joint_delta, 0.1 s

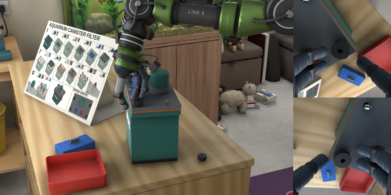R joints -15 34 61 -28 -77 -110, 715 -89 209, -3 16 -99, -63 77 14, 41, tips 0 -30 145, 12 29 147, -12 28 146. L joints -16 35 60 -29 -81 -105, 709 79 208, -3 -17 -98, 56 81 -16, 42, tips 0 30 145, 12 -29 146, -12 -28 147. Torso joints 845. Base. Camera 666 1128 672, 0 -92 -40, -100 0 -2

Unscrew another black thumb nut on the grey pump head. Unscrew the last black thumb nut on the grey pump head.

R500505499492481509502t500500500i500500500m500504501 L496495513490503481512t500501500i500500500m500476501 B500500500
